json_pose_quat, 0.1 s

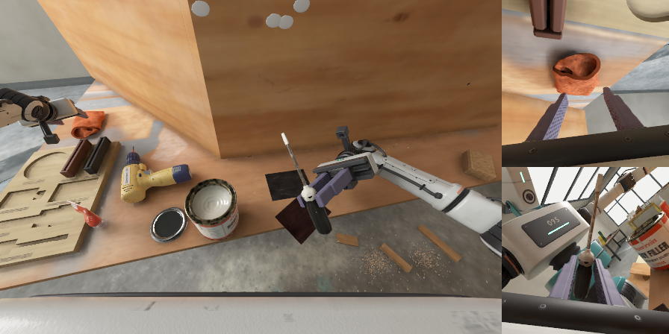R 302 -122 1066, -66 73 20, 35 53 -77, 32. L 689 683 981, 66 44 -61, -55 83 1, 68. Base. Head 0 51. Camera 146 0 1365, 62 0 -78, 0 -100 0
{"right": {"position": [0.302, -0.122, 1.066], "rotation": [0.773, -0.484, -0.408, 0.029], "gripper": 0.032}, "left": {"position": [0.689, 0.683, 0.981], "rotation": [0.423, -0.257, 0.859, 0.132], "gripper": 0.068}, "base": [0.000, 0.000, 0.000], "head": [0.000, 0.898]}

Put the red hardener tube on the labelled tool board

{"right": {"rotation": [0.773, -0.485, -0.408, 0.030], "gripper": 0.000}, "left": {"position": [0.662, 0.683, 1.015], "rotation": [0.430, -0.216, 0.861, 0.166]}}
